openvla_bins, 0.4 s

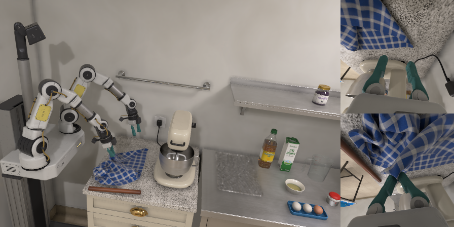R -327 230 1484, 24 88 41, 2 -42 91, 2. L -219 119 1702, 17 94 30, 43 -34 83, 41. Camera 1005, 10 -90 -42

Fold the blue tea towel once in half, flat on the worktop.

121 142 84 125 165 152 0 144 157 116 129 133 132 120
